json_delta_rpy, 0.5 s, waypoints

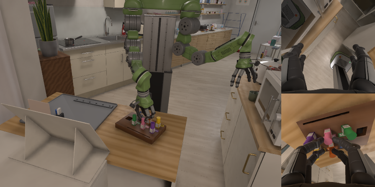R 598 -69 99, -13 12 -98, -69 -72 0, 19, tips 18 -17 147, 18 18 147, -18 17 147, -18 -17 147. L 391 510 253, 15 15 -98, 46 -89 -6, 126, tips 18 74 147, 18 -74 147, -18 -74 147, -18 74 147. Base. Camera 1491 -75 672, -90 -3 -43, -5 100 4

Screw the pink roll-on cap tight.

{"right": {"position": {"x": -0.1, "y": 0.0, "z": -0.1}, "grip": 0.02, "thumb": {"thumb_x": 0.0, "thumb_y": 9.1, "thumb_z": -2.9}, "index": {"index_x": 0.0, "index_y": -12.6, "index_z": -4.5}, "middle": {"middle_x": 0.0, "middle_y": -13.4, "middle_z": -3.9}, "ring": {"ring_x": 0.0, "ring_y": 13.4, "ring_z": -3.9}}, "left": {"position": {"x": 0.0, "y": 0.2, "z": -0.1}, "rotation": {"roll": 0.1, "pitch": 0.0, "yaw": 0.0}}}
